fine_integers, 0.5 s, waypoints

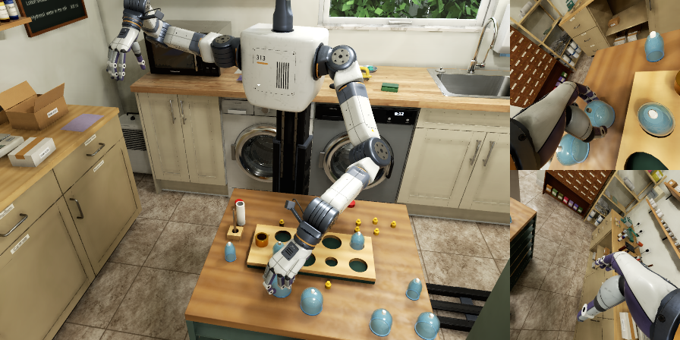R 378 -420 433, 0 0 -100, 100 0 0, 96, tips 15 -12 123, 21 106 124, 4 106 125, -13 107 122, -28 104 102. L 685 254 32, 0 0 -100, -84 54 0, 50, tips 15 -14 125, 24 -80 126, 6 -79 126, -10 -40 65, -21 -39 58. Base. Camera 1286 469 818, -75 -36 -55, -42 91 -2
37832,-41970,43293,-22206,-22220,0,9600,1496,-1198,12308,2110,10566,12423,396,10619,12530,-1254,10669,12162,-2809,10439,10221,68528,25383,3213,-15131,27530,-42,5040,1502,-1426,12461,2355,-8010,12568,636,-7924,12555,-1023,-4021,6462,-2139,-3946,5814,0,0,0

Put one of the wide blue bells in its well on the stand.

37928,-41931,43194,-22211,-22216,6,9600,1493,-1193,12310,2112,10562,12425,394,10616,12531,-1256,10666,12164,-2810,10436,10223,64966,25943,7213,-15116,27585,62,3385,1807,-4676,11654,2260,-6305,12261,540,-6120,12049,-1017,-4014,6026,-2062,-3997,5461,-5,13,-2
